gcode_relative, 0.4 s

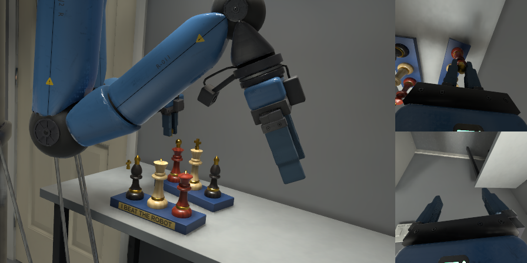R 375 -358 328, 41 -20 -89, 49 87 3, 94. L 367 439 199, 12 10 -99, 74 65 15, 20. Base. Camera 86 -852 467, 27 94 -19, 96 -26 10

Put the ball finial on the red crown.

T2 G91 G1 X-1.2 Y-54.8 Z11.8 A-2.9 B-3.6 C16.1 S0.0
